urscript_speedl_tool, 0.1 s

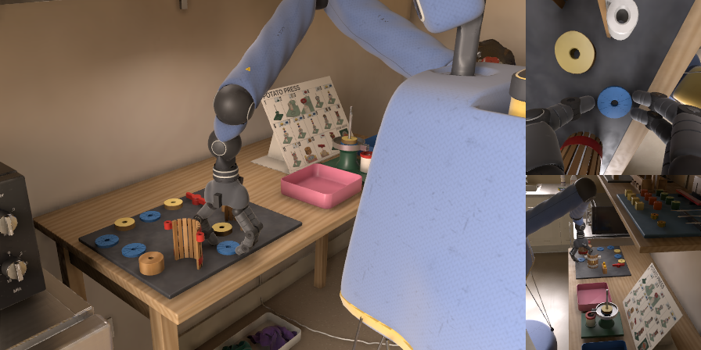R -87 621 1087, 0 100 0, 91 0 -42, 58, tips 0 -41 166, 15 39 168, -15 39 167. Base. Camera 645, 0 37 93, 100 0 0

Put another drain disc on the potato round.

speedl(in_tool([0.003, -0.001, 0.014, 0.00, 0.00, 0.00]), a=5)
rq_move(164)
set_thumb([0.000, 0.021, -0.032])
set_index([0.000, -0.036, -0.067])
set_middle([0.000, -0.039, -0.066])
set_base([0.000, 0.000, 0.00])
